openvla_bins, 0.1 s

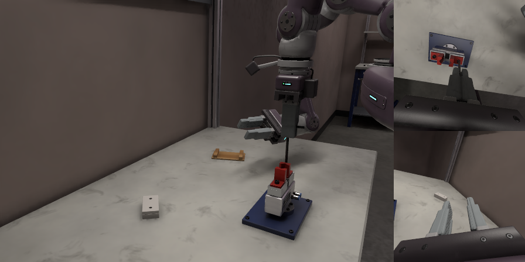R 136 -5 854, -89 9 -45, -37 -72 59, 32. L 200 0 671, 0 96 28, 52 -24 82, 4. Base. Camera 378, 0 -96 -29

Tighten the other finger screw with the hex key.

128 128 128 128 128 128 86 128 128 128 128 86 115 0 128 128 128
